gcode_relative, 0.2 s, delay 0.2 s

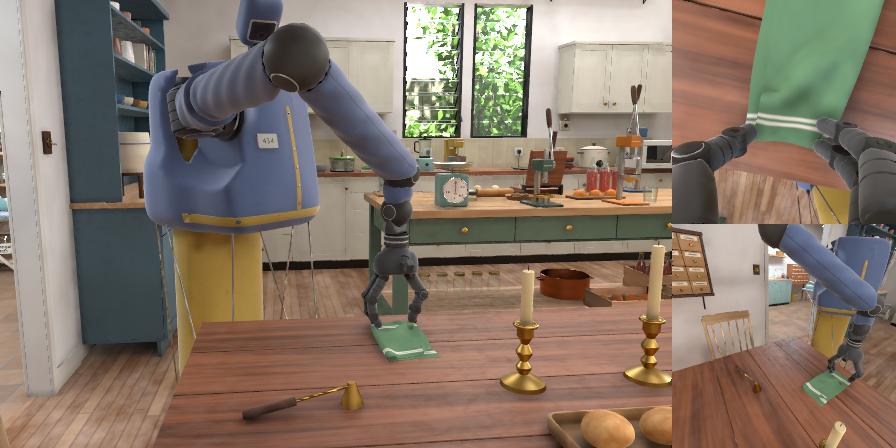R 583 -42 23, 1 -1 -100, -59 -81 0, 72, tips 0 -45 177, 15 50 178, -15 50 178. Camera 1307 -1169 464, -62 77 -16, 78 63 0

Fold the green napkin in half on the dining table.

G91 G1 X2.2 Y1.8 Z-0.2 A0.0 B0.0 C0.0 S78.8
M100 (thumb) 0.0 -1.4 0.6
